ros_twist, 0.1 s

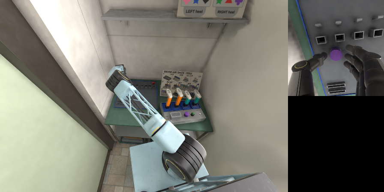R 923 214 52, 3 -4 -100, -44 -90 3, 54, tips 0 -39 176, 30 37 178, 0 38 178, -30 38 178. Base. Camera 15 187 951, 62 -14 -77, -22 -98 0

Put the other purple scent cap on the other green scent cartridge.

twist: {linear: {x: 0.003, y: 0.000, z: -0.015}, angular: {x: 0.00, y: 0.00, z: 0.00}}
gripper: {position: 0.054}
thumb: {thumb_x: 0.000, thumb_y: 0.000, thumb_z: 0.000}
index: {index_x: 0.000, index_y: 0.000, index_z: 0.000}
middle: {middle_x: 0.000, middle_y: 0.000, middle_z: 0.000}
ring: {ring_x: 0.000, ring_y: 0.000, ring_z: 0.000}
cmd_vel: {linear: {x: 0.000, y: 0.000}, angular: {z: 0.00}}
